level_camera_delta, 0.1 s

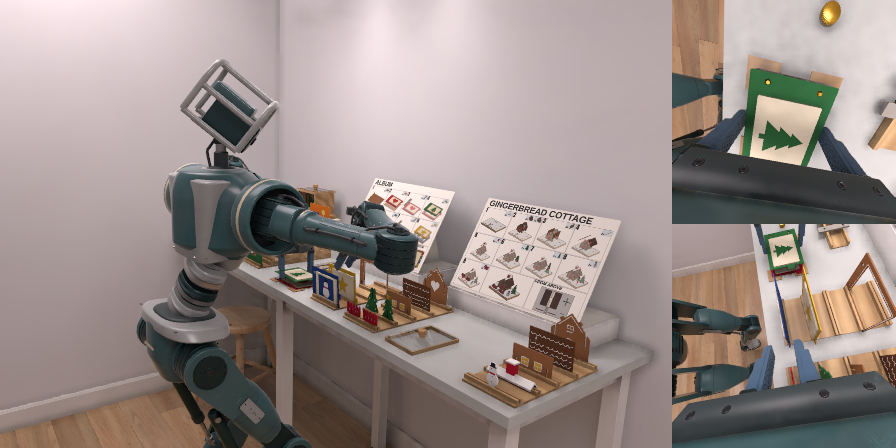R 33 422 1516, -31 80 52, 81 -6 58, 28. L -123 538 1816, 0 100 -1, 82 0 57, 99. Base. Camera 574, 1 20 98, 100 -3 0

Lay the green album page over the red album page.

R500500500 L500504500500500500495 B500500500
